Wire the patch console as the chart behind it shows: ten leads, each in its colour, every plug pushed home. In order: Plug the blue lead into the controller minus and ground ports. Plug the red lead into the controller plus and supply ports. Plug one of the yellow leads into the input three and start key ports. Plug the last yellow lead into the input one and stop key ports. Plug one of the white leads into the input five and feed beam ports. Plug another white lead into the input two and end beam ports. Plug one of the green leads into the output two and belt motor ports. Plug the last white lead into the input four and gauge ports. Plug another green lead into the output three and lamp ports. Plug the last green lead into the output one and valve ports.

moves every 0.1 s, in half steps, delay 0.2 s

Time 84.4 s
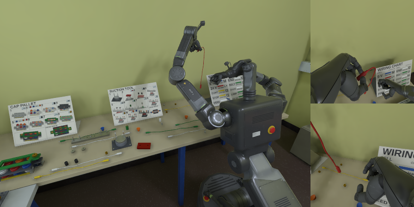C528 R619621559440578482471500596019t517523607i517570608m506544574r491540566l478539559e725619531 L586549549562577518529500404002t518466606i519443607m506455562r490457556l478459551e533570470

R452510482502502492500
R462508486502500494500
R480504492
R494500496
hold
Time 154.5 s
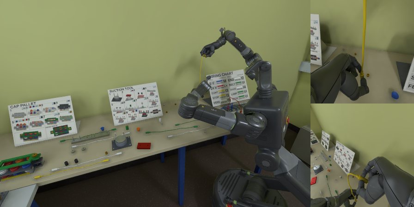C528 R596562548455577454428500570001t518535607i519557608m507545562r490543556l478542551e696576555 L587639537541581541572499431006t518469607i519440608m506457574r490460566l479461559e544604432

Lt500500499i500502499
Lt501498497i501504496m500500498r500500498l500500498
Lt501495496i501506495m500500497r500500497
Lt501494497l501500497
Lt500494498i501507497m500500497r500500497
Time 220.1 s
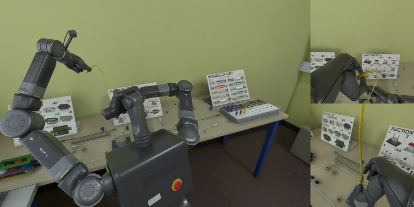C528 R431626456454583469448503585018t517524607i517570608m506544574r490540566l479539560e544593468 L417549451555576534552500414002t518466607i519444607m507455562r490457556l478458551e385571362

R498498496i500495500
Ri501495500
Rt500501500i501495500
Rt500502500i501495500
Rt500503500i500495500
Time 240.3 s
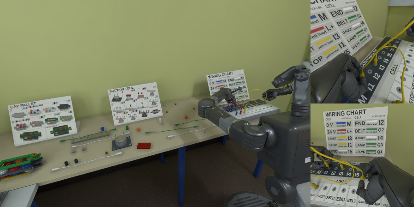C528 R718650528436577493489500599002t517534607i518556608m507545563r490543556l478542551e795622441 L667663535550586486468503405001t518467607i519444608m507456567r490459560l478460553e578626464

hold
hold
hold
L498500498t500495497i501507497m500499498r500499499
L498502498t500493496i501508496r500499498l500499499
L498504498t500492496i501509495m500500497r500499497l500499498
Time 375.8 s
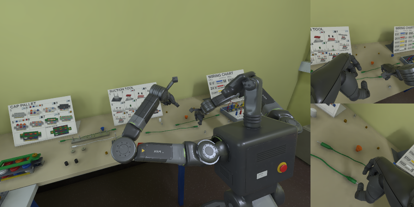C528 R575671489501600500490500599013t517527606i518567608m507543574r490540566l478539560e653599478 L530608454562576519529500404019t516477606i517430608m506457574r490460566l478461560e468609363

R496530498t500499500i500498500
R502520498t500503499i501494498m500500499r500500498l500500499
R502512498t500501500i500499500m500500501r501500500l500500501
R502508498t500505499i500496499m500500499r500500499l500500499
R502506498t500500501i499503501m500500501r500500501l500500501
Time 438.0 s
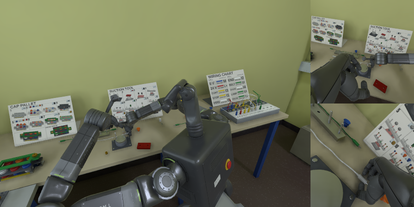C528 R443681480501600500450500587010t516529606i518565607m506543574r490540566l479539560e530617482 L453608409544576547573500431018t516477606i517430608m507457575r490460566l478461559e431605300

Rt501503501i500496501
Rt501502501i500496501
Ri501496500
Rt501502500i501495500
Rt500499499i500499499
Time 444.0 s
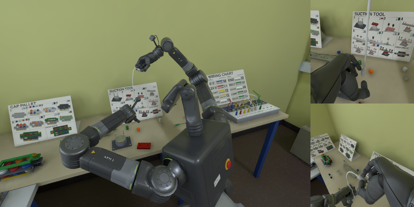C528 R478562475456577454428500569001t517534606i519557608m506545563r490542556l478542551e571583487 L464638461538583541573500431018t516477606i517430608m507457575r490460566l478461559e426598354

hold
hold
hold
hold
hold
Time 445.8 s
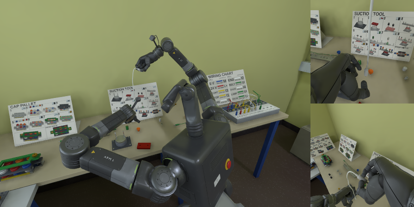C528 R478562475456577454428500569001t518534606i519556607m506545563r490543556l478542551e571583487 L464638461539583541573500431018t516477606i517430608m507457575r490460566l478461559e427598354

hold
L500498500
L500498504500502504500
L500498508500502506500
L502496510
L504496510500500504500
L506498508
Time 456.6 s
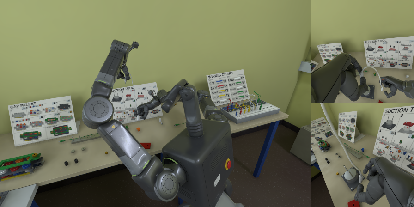C528 R468638464454567442426508567019t517524607i517571607m506544574r490540566l479539559e582622498 L459567456521595524573501432002t517466606i518444608m507455563r490457556l478458551e452564362

R498496496i500495500
Ri500495500e500492500
Rt500501500i500495500
Rt500502500i501495500
Rt500504500i501495500
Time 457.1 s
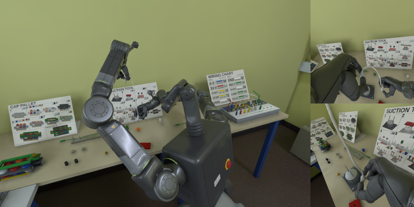C528 R467638463455567442426508567010t518529607i518564608m507544574r490540566l479539559e581621498 L459567456521595524573501432002t517466606i518444608m507455563r490457556l478458551e452565362

Rt500504500i501495500
Rt500504500i500495500
Rt500503499i500495500
Rt500500499i500499499r500501499
Rt501503497i501497497m500500498r500501498l500500498
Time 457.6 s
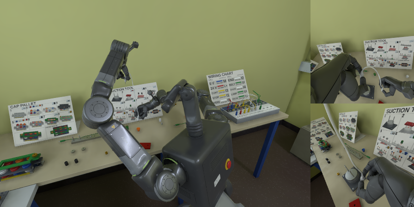C528 R467637463454567442426508567003t518533607i519557608m507544574r490540566l479539559e581621498 L459567456521595524573501432002t517466606i518444608m507455563r490457556l478458551e452565362

Rt501506496i501495495m500500497r500500497l501500497
Ri501494497m500500497r500500497
Rt500506498i501492497m500500497r500500497l501501497
Rm500500497r500500497
Rm500500497r500500497l500500498
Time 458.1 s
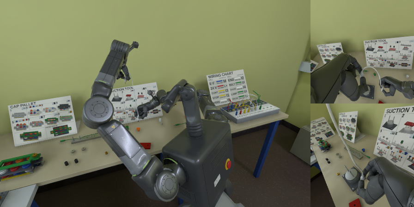C528 R467637463454567442426508567001t518534606i519557608m507544571r490540563l479539557e581621498 L459567456521595524573501432002t517466606i518444608m507455563r490457556l478458551e452565362

Rt500506497m500500497r500500497l500500498 Lt499498499i501507496
R502496498 L500500494
R510486496504502500500t500505497i502493496m500500497r500501497l500501498 L496514482504500496500
R520476496506502498500i501494496m500500497l500501498 L490532466510500490500
R528464494510500498500m500500497 L482548448516500486500
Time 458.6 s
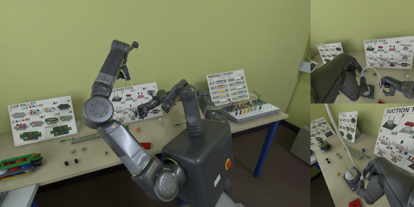C528 R467637463454567442426508567001t518534607i518556608m507544567r491540559l479540554e581621498 L460567456521595524573501432002t517466607i518444608m507455563r490457556l478458551e452565362

R532456490512500498500t500504498m500501498r499501499l500501499 L480560440518502484500
R530450482512500498500m500501498r499501499 L486568440518502482500e437558410
R524450476510500498500l500501499 L494574444518500482500
R514452468510500498500r500501499 L504578452518500484500
R508456462508500498500 L512580462516502484500
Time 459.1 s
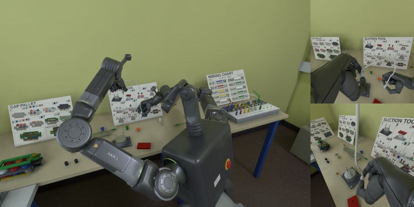C528 R474629462455573448427504569002t518534607i518556608m507545563r490542557l478541551e585616498 L456581445533588535573501431002t517466607i518444608m507455563r490457556l478458551e436576344

R502462466506500498500r500501499 L514568472512502486500
R502470474504502498500 L512552480510500490500
R502482484 L508528490
R504492494502500500500
L504498500
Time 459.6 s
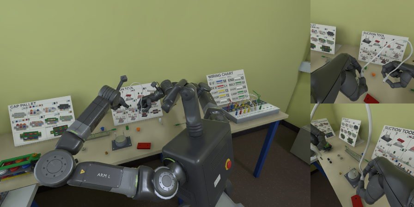C528 R476619454456577453428501569002t518534607i518556608m507545562r490543556l478542551e580608497 L458599436544577547573501431002t517466607i518444608m507455563r490457556l478458551e427591328

R502498500
hold
hold
B500498499
L502498498 B498493496
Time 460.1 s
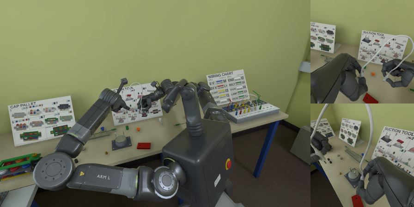C528 R476618454456577454428500569002t518534607i518556608m507545562r490543556l478542551e580607497 L459600436544577547573501431002t517466607i518444608m507455563r490457556l478458551e427592327

B496486491
B494479486
B492471482
Rt499503498 B489464478
B487458473
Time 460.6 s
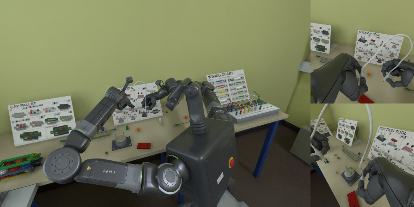C528 R484618459455577456430500572002t518534607i518556608m507545562r490543556l478542551e588607499 L467600442545576546570501429002t517466607i518444608m507455563r490457556l478458551e431592333

B486453469
B484447466
B482443464
B481438460
R504498498 B480435458
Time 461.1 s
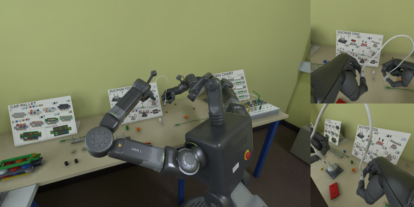C528 R518618478450577461438500579002t518534606i518556608m507545562r490543556l478542551e623607506 L498601463550577540562500422002t517466607i518444608m507455563r490457556l478458551e450592357

B479433457
B478431456
B478430455
B478430455
B478431455
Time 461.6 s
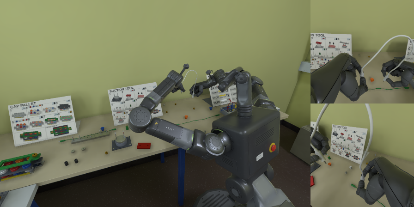C528 R570618499444577469451500587002t518534606i518556608m507545562r490543556l478542551e676607510 L548601487556577532549500413002t517466607i518444608m507455563r490457556l478458551e483592389

B478432456
B479435458
B481438461
B482441463
B484447466
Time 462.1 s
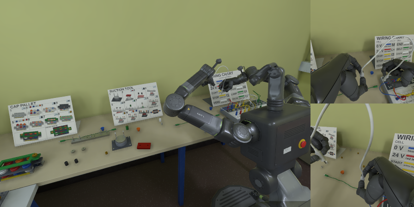C528 R626618512440577478466500594002t518534606i518556608m507545562r490543556l478542551e733607505 L603600503560577523535501406002t517466607i518444608m507455563r490457556l478458551e522592418

B486453469
B487458473
B489464477
B492470481
B494477485
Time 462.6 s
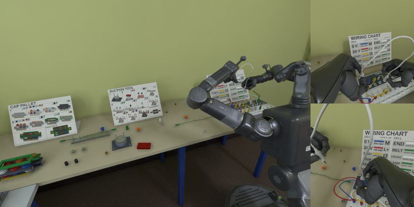C528 R667618515438577485477500597002t518534606i518556608m507545562r490543556l478542551e774607496 L643601510562577515523500403002t517466607i518444608m507455563r490457556l478458551e554592435

B496484490
B498492495
hold
hold
hold
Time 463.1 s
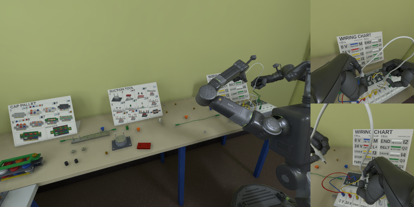C528 R681618515437577488481500598002t518534606i518556608m507545562r490543556l478542551e790607491 L657600511563577513519501402002t517466607i518444608m507455563r490457556l478458551e568592440

hold
hold
hold
hold
hold
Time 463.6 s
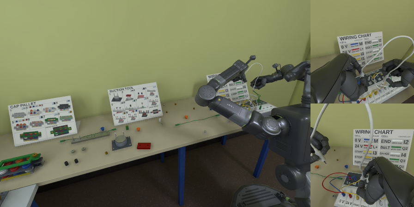C528 R681618515437577488481500598002t518534606i518556608m507545562r490543556l478542551e790607491 L656600511563577513520501402002t517466607i518444608m507455563r490457556l478458551e568592440

R520502504 L518510516500508502500
R544504512500502500500 L540522534502516504500
R568508522 L564534552502522506500
R582510525500502500500 L574538561502526506500t501497499
R588510527500502500500 L580544567502530506500e559514580
R586510525500502500500 L578542567502530506500
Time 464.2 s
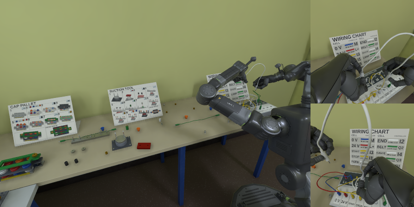C528 R688619518437577489482500598002t518534606i518556608m507545562r490543556l478542551e797610486 L664605517562578507510502400002t517466607i518444608m507455563r490457556l478458551e572593448

R584510525500504500500 L578542567504530508500
R582510525 L576544565504528506500
R584508527500502500500 L572556561504526506500
R584510527500502500500 L564566554502524504500e570540556
R584510525500504500500 L546574538502518504500
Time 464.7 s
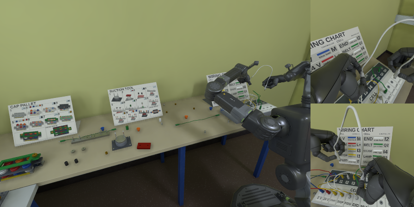C528 R711622525437577490485500599002t517534606i518556608m507545562r490543556l478542551e811617472 L685617534556582492482503402002t517467607i519444608m507455563r490457556l478458551e591598469

R584510525 L526580524502510502500
R582512523500502500500 L508586510502504500500
R578516523500502500500 L502586502
R568536522500504498500 L498586500e496538504
R554558518 L498584498t500495497i501506497
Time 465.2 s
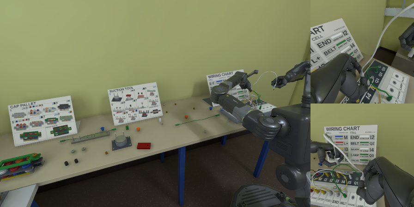C528 R734626532436576491487500599002t517534606i518556608m507545562r490543556l478542551e818621459 L696638543552584485468503405002t518467607i519444608m507455563r490457556l478458551e602610478

R530576508 L500566498
R512582502 L498550498
R502572498 L498532498
R500554498 L498524498
R498530498 L498512498
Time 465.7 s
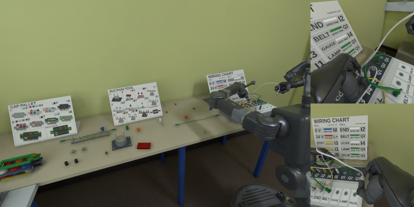C528 R746644536437577492488501599002t517534606i518556608m507545562r490543556l478542551e822623450 L696658544552584485468503405002t517466607i518444608m507455563r490457556l478458551e600620479

hold
hold
hold
hold
L496502496502500500500t501494497i502508496
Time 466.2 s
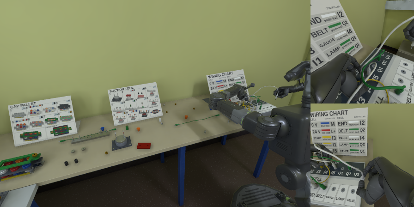C528 R746650536437577492489501599002t517534606i518556608m507545562r490543556l478542551e822623449 L696661544552584485468503405001t517466606i518444608m507455563r490457556l478458551e600621479

L494508496t501493497
L494508496502500500500i502509496
L496506498
L498504498
L498504498
L500504498
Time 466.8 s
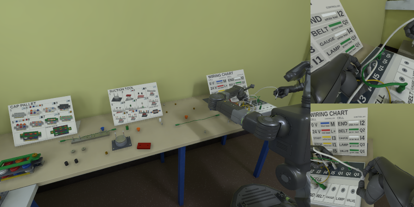C528 R746650536437577492489501599002t517534606i518556608m507545562r490543556l478542551e822623450 L695663544552584486468504405001t517466607i520444609m507455563r490457556l478458551e599622478

hold
L500502496
hold
hold
hold
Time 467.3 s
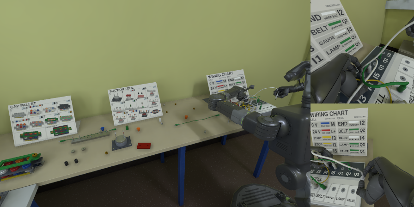C528 R746650536437577492489500599002t517534606i518556608m507545562r490543556l478542551e822623450 L695664544552584486468504405001t517466607i520444609m507455563r490457556l478458551e599623478

L498500498t501491495i500510494
Lt501489495i500512493
L498502498t501489494
L500504498
L500504500
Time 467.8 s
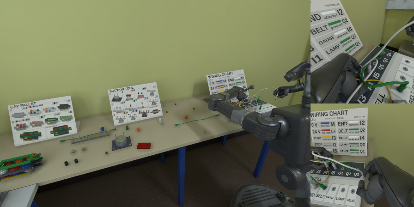C528 R746650536437577492489501599002t517534606i518556608m507545562r490543556l478542551e822623450 L695664543552584486468504405001t517466607i519444609m507455563r490457556l478458551e599623478

L500506500
Li494509494
L502508500
L502510500
hold
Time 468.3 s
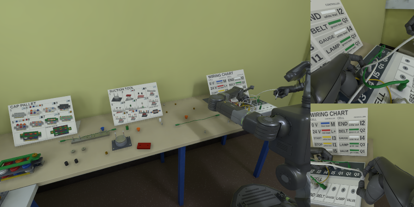C528 R746650536437577492489500599002t517534606i518556608m507545562r490543556l478542551e822623450 L695665543552584486468504405000t517465605i526447609m507455563r490457556l478458551e599624478

L500508500
hold
hold
hold
L500500500
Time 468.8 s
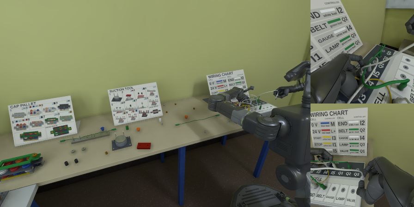C528 R746650536437577492489501599002t517534606i518556608m507545562r490543556l478542551e822624450 L695666543552584486468504405000t516465606i527447609m507455563r490457556l478458551e599624478

L500498500t502493497i494505495m500500502r500501502l500501501
Lt502500500i493497498m500501507r500501503l501503503
Lt501505502i493491499r500502508l501502507
Lt501506502i496491499m499500506r500501505
Lt501507502i498492500m499500506l500500504
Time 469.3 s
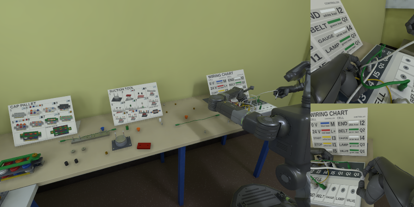C528 R746650536437577492489501599002t517534606i518556608m507545562r490543556l478542551e822624450 L695666543552584486468504405001t517465606i520443608m507456567r490458558l478460553e599624478

Lt500503499i498497500r500500502l500500502
Lt500500499i499500500m500500502
Li500501500m500500501r500500502
Lt500498500i500502500r500500502
L500494498t500498499i500502499m501500500
L498488498t500499500i500501500m500499500
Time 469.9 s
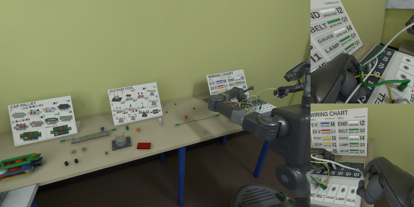C528 R746650536437577492489500599002t517534606i518556608m507545562r490543556l478542551e822623450 L695666543552584486468504405010t518471607i517435608m506457574r490459565l478461559e599624478

L498476498496500496500t500498499i500502499m500500499
L496464496490500490500t500495498i501505498m500500497r500500498l500500498e500492500
L496472496490500490500t500501500i500501500m500500501r499500500l500500501
Lt500501501m500500501r500500501
Rt500502499 L500500498r500500501
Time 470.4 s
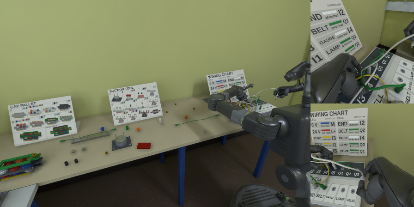C528 R746650536437577492489501599002t517534606i518556608m507545562r490543556l478542551e822623450 L695661543556581483469501405004t518467605i518439606m506457572r490460565l478461558e599623478

hold
hold
hold
L498498498t500495500i501504501
L496498500
Li501505500
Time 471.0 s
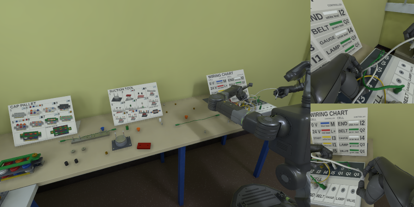C528 R746650536437577492489501599002t518533607i518556608m507545562r490543556l478542551e822623450 L695661543556581482468501405007t518469607i518437608m506457574r490460566l478461560e599623478

Li500506500
L498502498i500506500
L500506498t499498500i500505500
L500512496t500497499i500500499
L500516496t500500499i501502499
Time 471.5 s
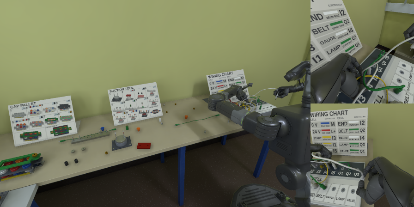C528 R746650536437577492489500599002t518533607i519556608m507545562r490543556l478542551e822623450 L695661543556581482469501405000t518465607i518444609m506457574r490460566l478461560e599623478

L498520496t500496498i501506497m500500499r500500499l501500499
L500522496t500497499m500500497r500500497l501500497
L500524496t499496499
L500528496m500500497r500500497
L500524496m500500498r500499498l500499498
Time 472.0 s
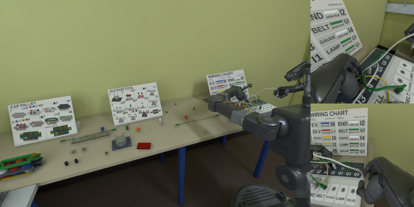C528 R746650536437577492489500599002t518533607i519556608m507545562r490543556l478542551e822623450 L695662544557580483469502405000t519466606i519445607m506457573r490460565l479461559e599625478

L500524496
hold
hold
R498498498 L498522496t498497499i500503499
R496498498 L498518496t498500500i500498500m500500502r500501502l500501501
R492498498 L498512496t498505502i499491501m500501503r500500502l500501503
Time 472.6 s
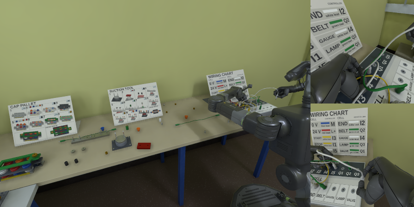C528 R746650536437577492489500599002t518533607i519556608m507545562r490543556l478542551e822623450 L695663544557580483469502405000t520466606i519445607m507456570r490459562l479460556e599625478

R490496498 L498506496t498506501i499489501m500501503l500502503
R490496496 L498498496t498506501i498488502m500500502r500500502l500501502
R492496494 L498484496i499494501m500499502l500500502
R492496492502500500500 L492476498i500499500r500500502
R488496492 L482474502i500501500r500500501
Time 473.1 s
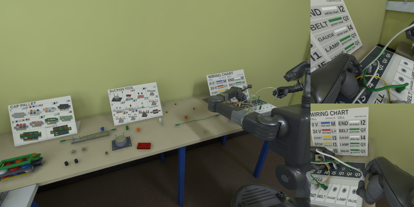C528 R745650536437577492489501599002t518533607i519556608m507545562r490543556l478542551e822624450 L695663543556581482468500405012t517472606i517433608m507457573r490459565l478461559e599625478

R468496486502500498500 L472464506t500499500
R446496478502500494500 L466452508
R432496472504500492500 L464434508e490470494
R430496472504500492500e486496532 L464418508e492460494
R430496472504500492500 L478402504e502454498
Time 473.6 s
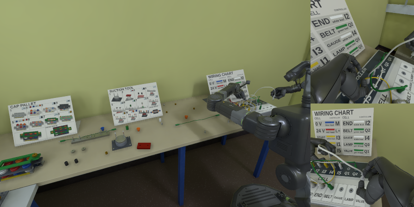C528 R737650533439579494489499599002t518533607i519556608m507545562r490543556l478542551e821624452 L689655545556581482469501405012t517472607i517434608m507456574r490459566l478461560e597623477

R432498472504500492500 L490394496e506450498
R446510476504500494500 L496398474500492500500
R462520484 L494408452500482498500
R478526490 L491436426500474496500
R488528494 L491466408498466494500
